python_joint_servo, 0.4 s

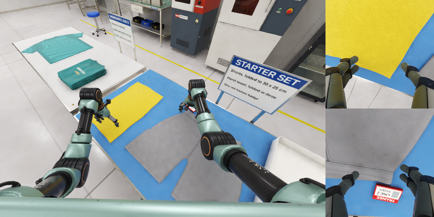R joints 41 -8 55 -6 -96 -52, 617 -164 55, -1 0 -100, 55 84 -1, 93, tips 0 -56 146, 12 54 147, -12 54 147. L joints 22 16 88 16 -110 71, 521 338 76, 0 0 -100, -31 -95 0, 96, tips 0 57 146, 12 -56 147, -12 -56 147. Torso joints 759. Base. Head 1 51. Camera 130 2 714, 62 1 -78, 2 -100 0
right.servo_j([0.709, -0.142, 0.965, -0.111, -1.681, -0.914])
right.gripper.move(0.093)
right.move_thumb(0.000, -0.056, 0.146)
right.move_index(0.012, 0.054, 0.147)
right.move_middle(-0.012, 0.054, 0.147)
left.servo_j([0.380, 0.281, 1.533, 0.280, -1.914, 1.241])
left.gripper.move(0.096)
left.move_thumb(0.000, 0.057, 0.146)
left.move_index(0.012, -0.056, 0.147)
left.move_middle(-0.012, -0.056, 0.147)
torso.move(0.759)
base.move(0.000, 0.000, 0.000)
head.move(0.018, 0.897)

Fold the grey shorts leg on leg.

right.servo_j([0.738, -0.133, 0.920, -0.103, -1.659, -0.821])
right.gripper.move(0.077)
right.move_thumb(0.000, -0.046, 0.146)
right.move_index(0.012, 0.046, 0.147)
right.move_middle(-0.012, 0.046, 0.147)
left.servo_j([0.363, 0.298, 1.523, 0.298, -1.882, 1.123])
left.gripper.move(0.081)
left.move_thumb(0.000, 0.048, 0.146)
left.move_index(0.012, -0.048, 0.147)
left.move_middle(-0.012, -0.048, 0.147)
